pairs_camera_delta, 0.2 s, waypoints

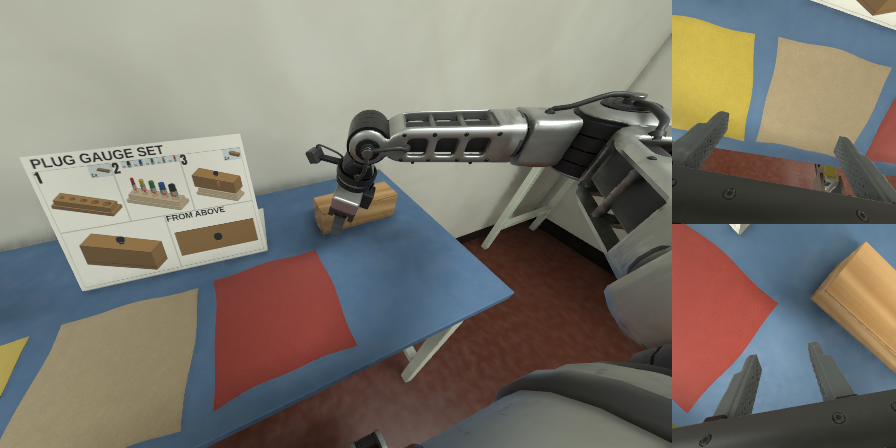R 6 -7 499, -20 59 78, 26 -74 62, 50. L -502 101 249, 0 73 68, 94 -23 25, 110. Base. Head -20 43. Camera 1332, 0 -73 -68

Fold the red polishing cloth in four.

R: position x=-9 y=+17 z=-15 rotation rx=-1.5 ry=-3.5 rz=-7.3 | L: position x=+0 y=+0 z=+0 | head pan=+0.2 tilt=-0.1
